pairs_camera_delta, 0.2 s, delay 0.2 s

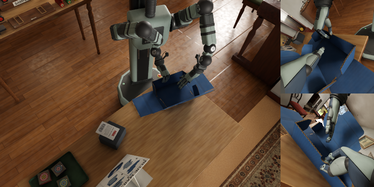R 168 -89 1471, 9 69 72, 45 62 -64, 0, tips 13 31 104, 18 41 104, 3 41 105, -11 40 102. L 321 -78 1436, 20 46 87, 89 -45 3, 20, tips 47 -87 62, 22 -121 81, 4 -120 94, -14 -122 82. Base. Camera 2017, 1 -54 -84

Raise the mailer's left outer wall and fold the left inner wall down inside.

R: position x=+1 y=+2 z=+3 rotation rx=+0.3 ry=+0.1 rz=+0.3 thumb thumb_x=+6 thumb_y=+36 thumb_z=-23 index index_x=-3 index_y=-19 index_z=-12 middle middle_x=+2 middle_y=-13 middle_z=-8 ring ring_x=+2 ring_y=-6 ring_z=-3 | L: position x=+66 y=-38 z=-2 rotation rx=-4.8 ry=-10.2 rz=+5.4 grip=+4 thumb thumb_x=+0 thumb_y=+0 thumb_z=+0 index index_x=+0 index_y=+0 index_z=+0 middle middle_x=+0 middle_y=-8 middle_z=-9 ring ring_x=+0 ring_y=+0 ring_z=+0 | base forward=+0 left=+0 turn_left=+0.0
